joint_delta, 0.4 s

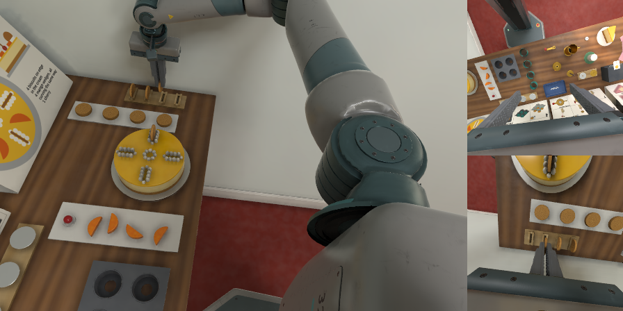R joints 83 79 -101 84 -96 71 -89, 510 -689 103, 2 -11 -99, 100 10 1, 5. L joints 96 43 -62 119 -69 115 -98, 476 214 433, 0 0 -100, 0 100 0, 128. Torso joints 775. Base. Camera 245 -4 801, -1 -56 -83, -98 -17 13

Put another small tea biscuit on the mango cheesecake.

R553526545662481615616501 L500500500499499500500500 B500500500
